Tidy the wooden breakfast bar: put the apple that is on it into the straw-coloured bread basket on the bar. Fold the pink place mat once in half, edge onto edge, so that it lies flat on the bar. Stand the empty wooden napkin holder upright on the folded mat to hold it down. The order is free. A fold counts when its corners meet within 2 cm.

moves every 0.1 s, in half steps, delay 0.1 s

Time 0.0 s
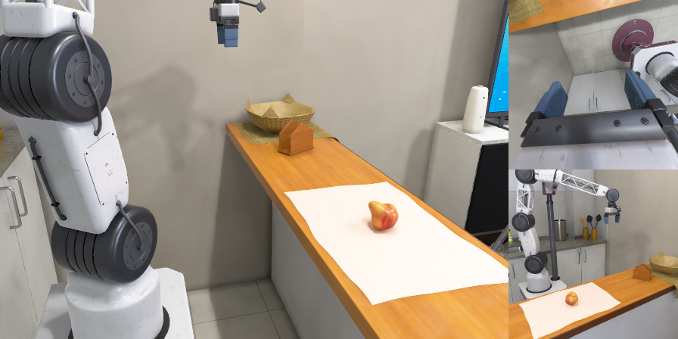C522 R479529574500600500525500403094e425442432

hold
R506502493
R516508483
R532516466
R547524449
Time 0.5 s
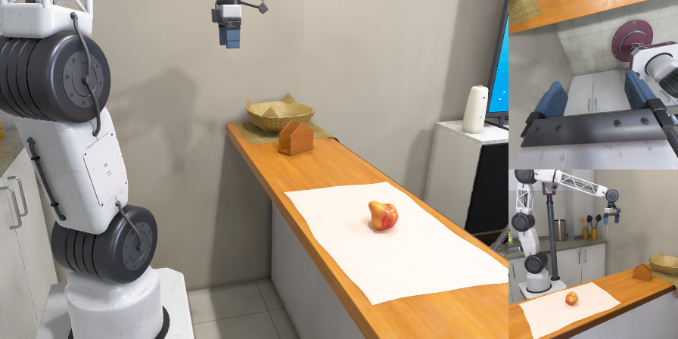C522 R481530572500600500525500403094e425442431

R560530436
R568534427
R573536422
R573536422
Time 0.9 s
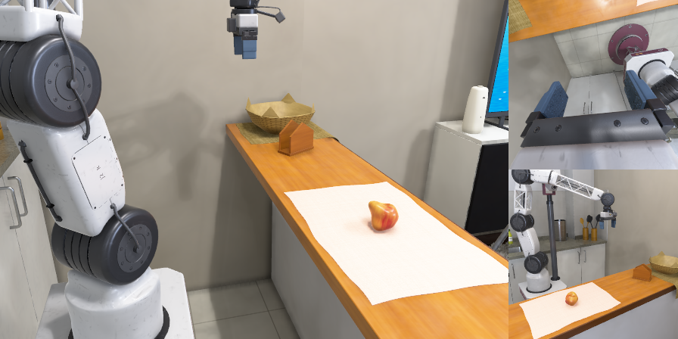C522 R494537558500600500525500403094e422443426

R573536422
R574536421
R574536421
R573536422
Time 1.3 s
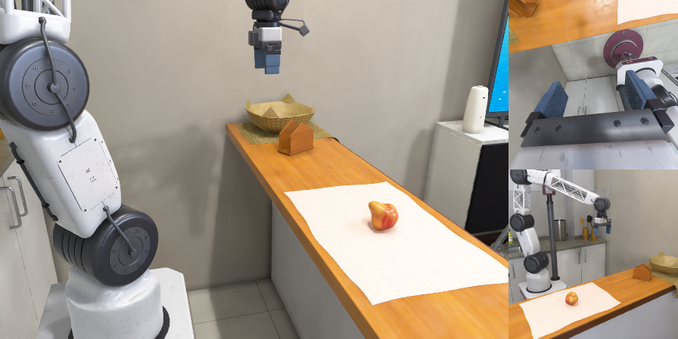C522 R509544541500600500525501403094e419444424

R573536422
R574538421
R574536421
R573536422
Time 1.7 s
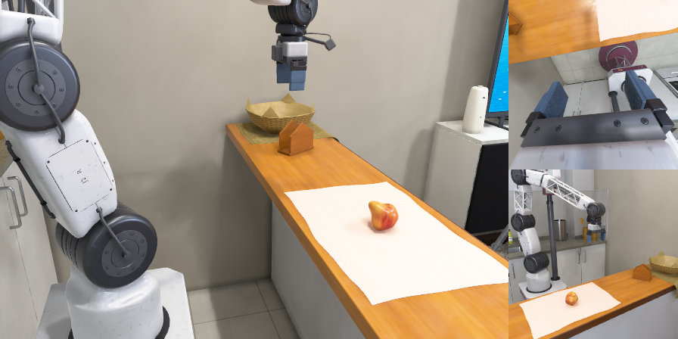C522 R524552525500600500525501403094e418444425

R575538423
R573542422
R573544424
R570548426
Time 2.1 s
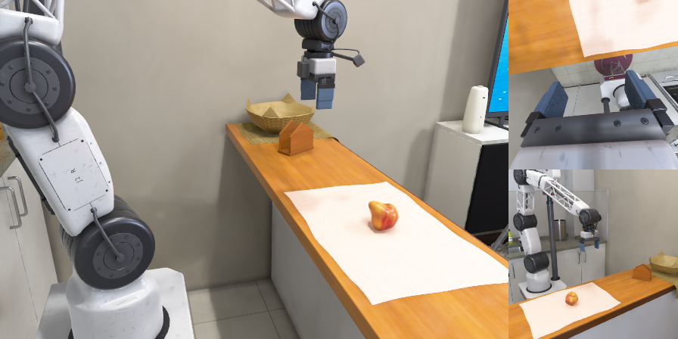C522 R539560509500600501525501403094e421444429

R570552426
R568558427
R565562431
R565566433
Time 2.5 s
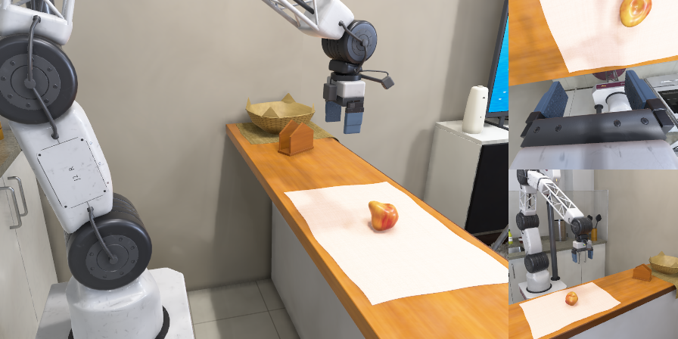C522 R553571493500600500525501403094e429445434

R562570434
R561574438
R556574443
R550572450
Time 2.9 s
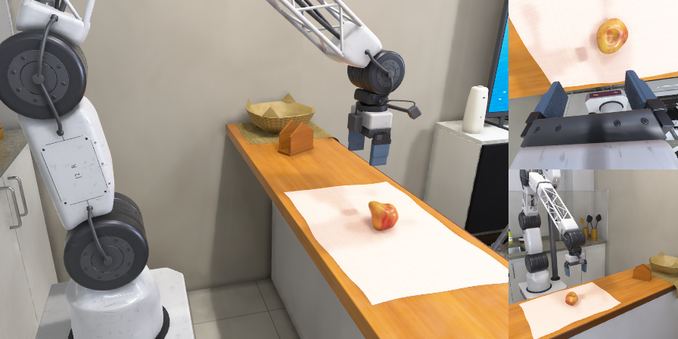C522 R567588478500600500525500403094e446448439

R538558460
R527542471
R516524485
R508510494
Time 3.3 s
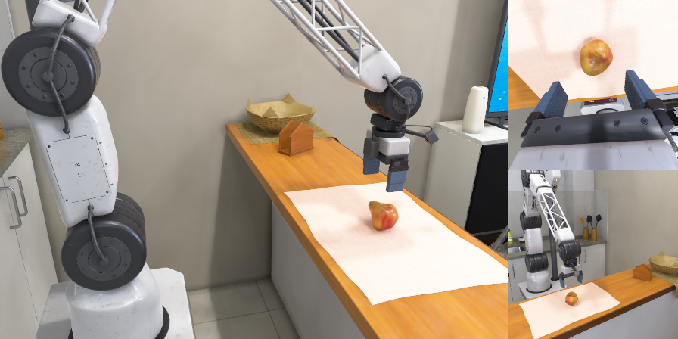C522 R573597472500600500525500403094e455450440

hold
hold
hold
R500512500
R500526500
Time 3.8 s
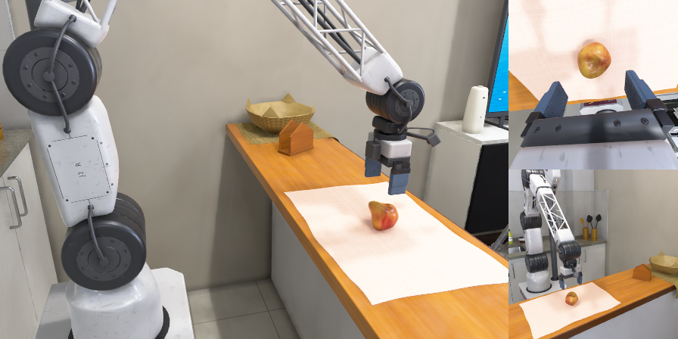C522 R574597472500600500525500403094e455450440

R502544500
R502556498
R502562498
R500560500
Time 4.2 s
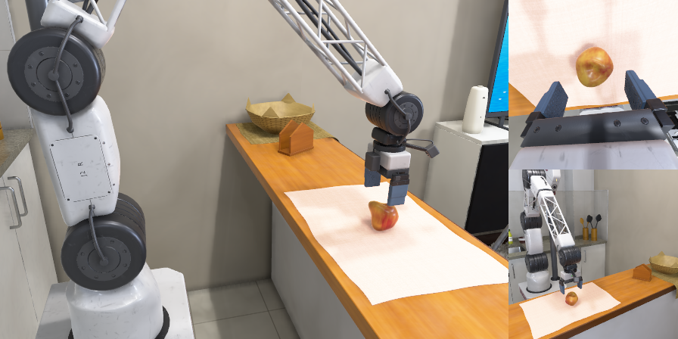C522 R574605472500600500525500403094e461452442

R500556500
R500554500
R500546500
R500534500
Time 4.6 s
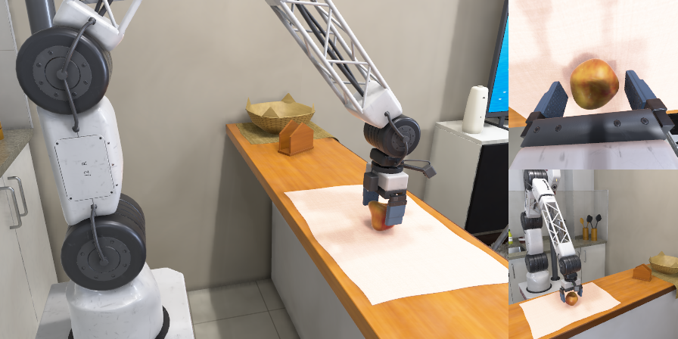C522 R574617472500600500525500403094e469455444

R500516500
hold
hold
R500500500500500500495
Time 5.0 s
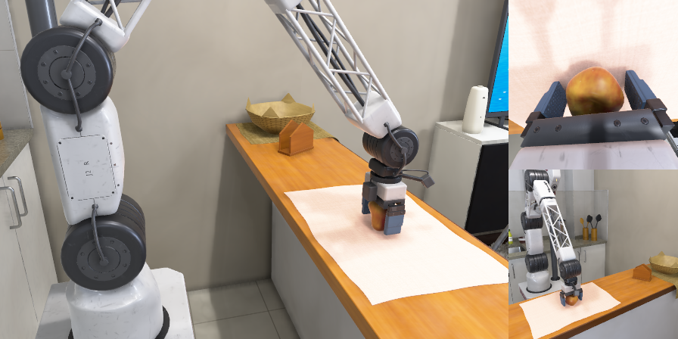C522 R574622472500600500525500403094e472457445

hold
hold
hold
R500500500500500500495
hold
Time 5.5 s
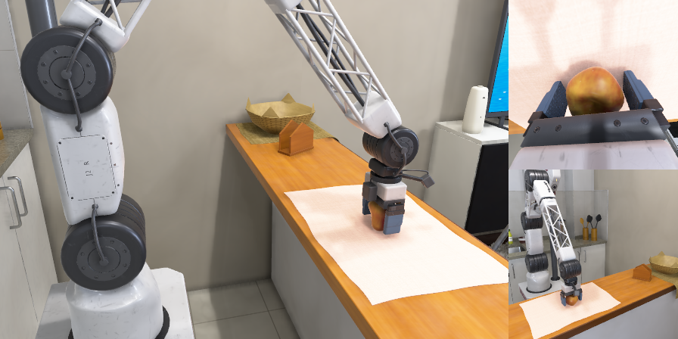C522 R574622472500600500525500403089e472457445

R500500500500500500495
hold
R500500500500500500495
hold
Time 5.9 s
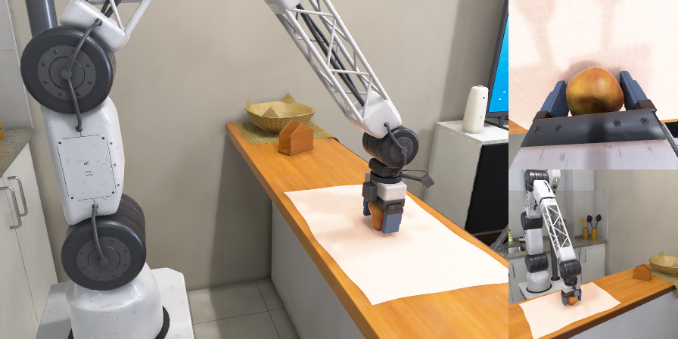C522 R574622472500600500525500403079e472457445

R500500500500500500495
hold
R500496500500500500495
R500484502
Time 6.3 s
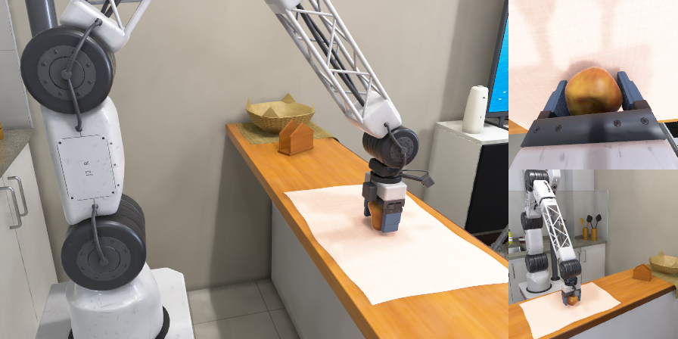C522 R574622472500600500525500403072e472457445

R499468506
R497442514
R495420521
R492406533
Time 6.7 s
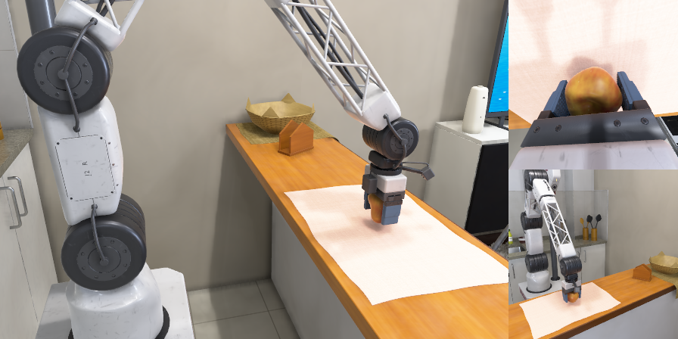C522 R574613474500600500525500403071e464453443

R490402545500500502505
R486408560
R483418572
R480434586
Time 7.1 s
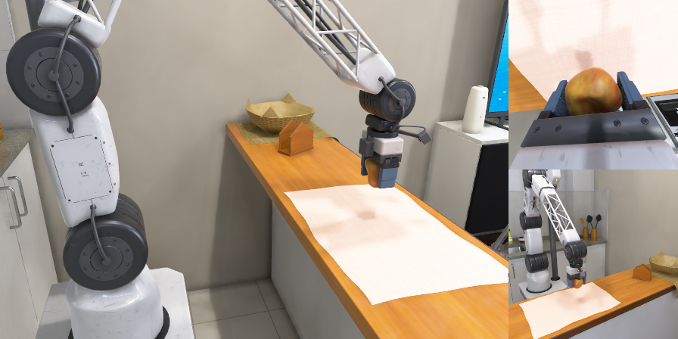C522 R572596482500600500525500403071e455450442

R476450595
R475464601
R476476605
R475490609
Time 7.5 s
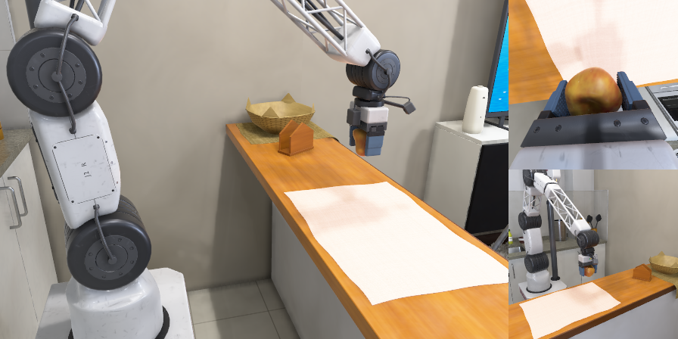C522 R567585501500600499525499403071e450448444

R472498611
R472498611
R472498611
R474498611
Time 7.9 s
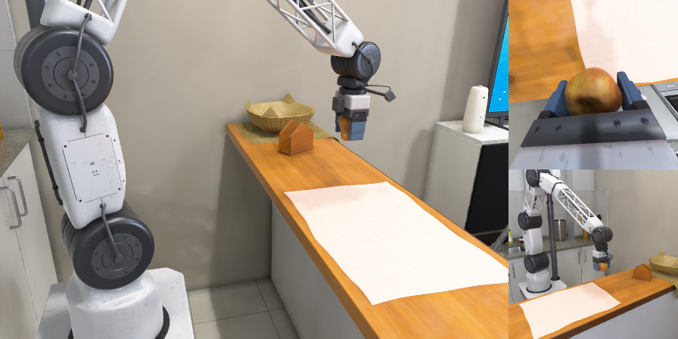C522 R562583524500600499525499403071e452449450

R475498609
R475498609
R474500611
R472498611
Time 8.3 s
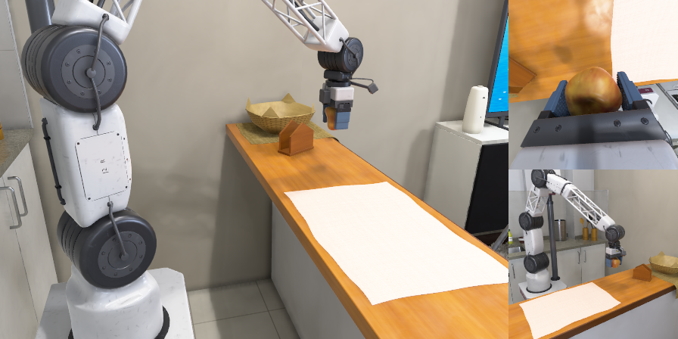C522 R556582547500600499525499403071e456451459

R472498611
R475498609
R475500609
R474498611
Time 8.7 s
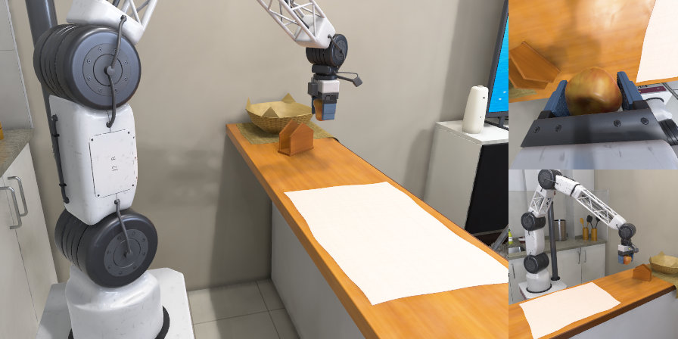C522 R551582570500600499525499403071e460453470

R472498611
R473498609
R475496609
R475496609
